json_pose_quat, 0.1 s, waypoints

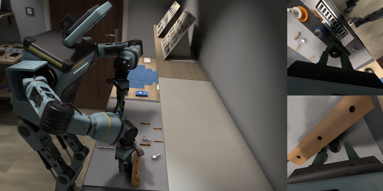R 507 -295 31, 0 0 -100, -27 -96 0, 57. L 374 37 194, 0 0 -100, -70 72 0, 34. Base. Camera 692 -1065 831, -15 87 -47, 97 21 8
{"right": {"position": [0.507, -0.295, 0.031], "rotation": [0.000, -0.990, 0.138, 0.000], "gripper": 0.057}, "left": {"position": [0.374, 0.037, 0.194], "rotation": [0.001, -0.376, 0.927, -0.001], "gripper": 0.034}, "base": [0.000, 0.000, 0.000]}

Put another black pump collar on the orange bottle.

{"right": {"position": [0.507, -0.295, 0.027], "rotation": [0.002, -0.991, 0.133, 0.002], "gripper": 0.017}, "left": {"position": [0.374, 0.037, 0.186], "rotation": [0.001, -0.380, 0.925, -0.001], "gripper": 0.024}}
